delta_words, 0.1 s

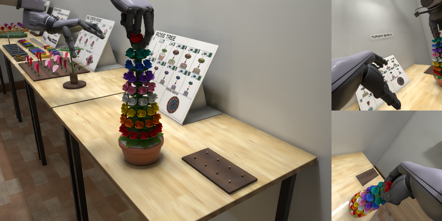R -66 140 762, 0 100 0, 82 0 -58, 12, tips 15 31 124, 21 56 125, 5 59 125, -12 43 56, -28 40 51. L -283 210 1095, 59 75 -31, -81 56 -17, 96, tips 15 12 123, 26 -105 124, 5 -106 125, -16 -106 122, -40 -102 103. Base. Camera 468, 0 39 92, 100 0 0

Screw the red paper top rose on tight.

R down 1 near 1 cw 10 close 12t501511497i499495498m500495498r500500500l500500500 L near 1 tipaway 0t500500500i500500500m500500500
